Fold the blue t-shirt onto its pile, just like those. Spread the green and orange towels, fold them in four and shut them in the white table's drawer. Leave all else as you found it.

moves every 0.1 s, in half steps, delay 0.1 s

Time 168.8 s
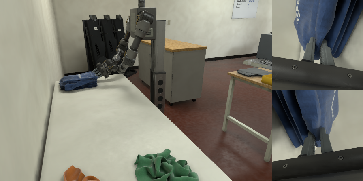C522 R375642742417541461463409483013e453589823 L392642702412541475539591514013e479593667

R500500500500500500507 L501500502500500500507
hold
R503500501 L505498502
R514498506 L516496505
R528496511502500499500 L525496510499500498500
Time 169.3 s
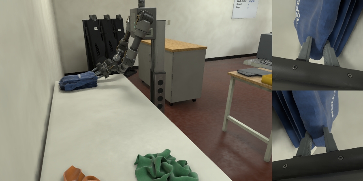C522 R375642742417541461463409483026e453589823 L392642703412541475539591514026e479593667

R536494513501500497500 L531496513501500497500
R533494512 L534494514
R533496512501500497500 L532496510501498497500e528512511
R533496512502500499504 L531496509501498497504e536514513
R533496512502500499500 L534496510e540514513
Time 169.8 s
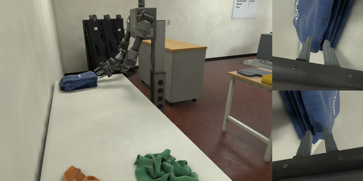C522 R383641745418542462461409482026e457589828 L400640706413543476540590514026e484595669

R530496510 L532496510499500498500e538512512
R517496507 L519498506
L505498502500500500500
R498500501499500498500
hold
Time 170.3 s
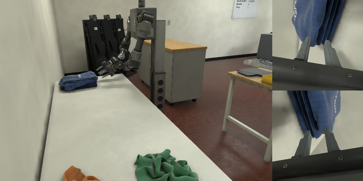C522 R389640747418543462461410481030e460589831 L406640707414544475542590514030e491597671

R499500498
hold
hold
hold
hold
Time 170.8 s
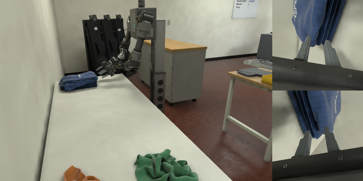C522 R389640747418544462460410482030e460589831 L405640707414544475542590514030e491597671

hold
hold
R500500500
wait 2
R496462502504500495500 L505490479511494499500e520506487
R494426505507500492506 L511480456519486497506e541512475
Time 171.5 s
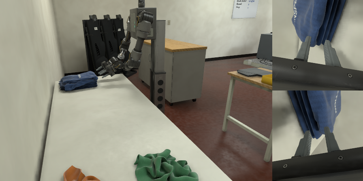C522 R389640747419544462460410481030e460589831 L405640707414544475542590515030e491597671

R492408506509500491500 L516474443523482497500e552514474
R493410504509500491500 L515472441523482497500e554512479
R493410504509500491500 L514472444523482497500e555510485
R493408504509500491505 L514472444523482497505e555508492
R493410504509502491500 L514474444523482497500e555506497
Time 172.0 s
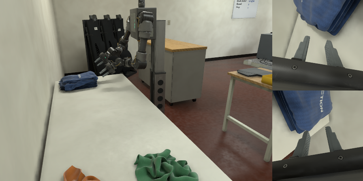C522 R387616748423554466453416474041e453582838 L409633693419553473540582540041e503600665

R492414502509502491500 L513476446521484498500e551504503
R493436499505500493500 L510482459517488498500e537504506
R496462500503500496500 L506490477511492499500e521502505
R496476502501500497500 L502494486506494499500e511502503
R496478500501500497500 L503494487504496500500
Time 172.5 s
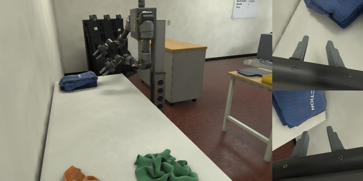C522 R386599749426560469448420470041e445577838 L412628682424559473537574557041e514601666

R496478497e516516492 L503492487504496500500
R500474496502498499500e544540476 L504492487504496500500
R500468487502498499500e579574435 L503494485506496499500
R497472499504500498509e614598388 L505494484506496499509
R496474509504502495500e628596341 L504492482509494500500
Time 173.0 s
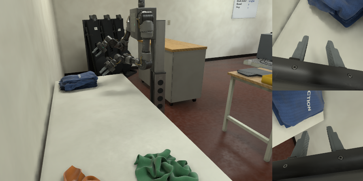C522 R385592747427561470447421469041e453585832 L413626679425560473535571562041e515601665

R496470513504504495500e590560346 L507490478509492500500
R495464512504502495500e533522389 L508488476511492499500e511500503
R491460509505502497500e492504432 L507490474510492497500e517502511
R492452506504502495500e468494447 L506488472512492496500e516500510
R490432507506502495500e440484448 L510480461517488498500e507500496
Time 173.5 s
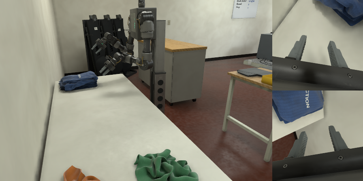C522 R384584750429566474443425466050e472599798 L415624672427564474531564570050e517601665

R495428503505500493500e433480453 L509478457517486498500e501500488
R497456499504500495500e455486474 L505488470511492499500
Re483494493
hold
R500500504
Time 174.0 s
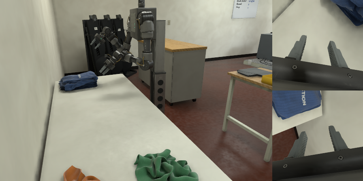C522 R383573750432569476440429464050e461596789 L416621665430567476527557578050e518601663

hold
hold
L491494491496508502500
L478484484490520503500
L472478481488526504500
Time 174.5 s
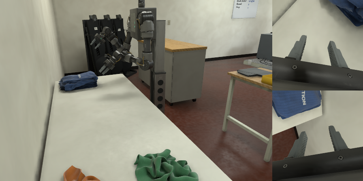C522 R383573751432569476440428464050e461596789 L415619665428566477530559575050e518601661

L473480482488528504500
L473480482487530505500
L471478483487530505500
L473478482488530504500
L474478484489530505504
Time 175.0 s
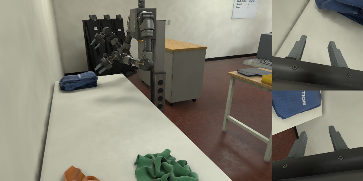C522 R383573751432569476440428464050e461596789 L407614660422561488544568558050e517596638

L474478484489530505500
L473480482487530505500
L473482482487530505500
L474482484488530504500
L474482484488530504500
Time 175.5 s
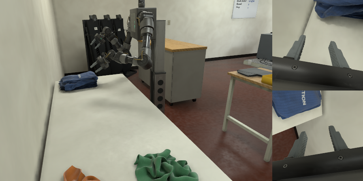C522 R383573751432569476440428464050e461596789 L400609655418557502554576536054e513586617

L473480482488528504500
L473478482488528504500
L474478484488530504500
L476480483487530505500
L476482483487528505506
